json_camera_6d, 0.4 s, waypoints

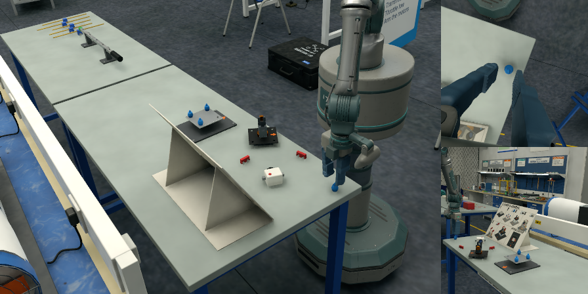R 353 98 1333, 9 82 57, 55 43 -72, 32. Base. Camera 915, -9 -82 -56
{"arm": {"position": [0.353, 0.098, 1.333], "rotation": [0.832, -0.376, 0.408, 0.547, 0.433, -0.716], "gripper": 0.032}, "base": [0.000, 0.000, 0.000]}

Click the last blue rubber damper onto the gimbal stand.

{"arm": {"position": [0.357, 0.126, 1.353], "rotation": [0.832, -0.375, 0.409, 0.547, 0.433, -0.717], "gripper": 0.032}, "base": [0.000, 0.000, 0.000]}
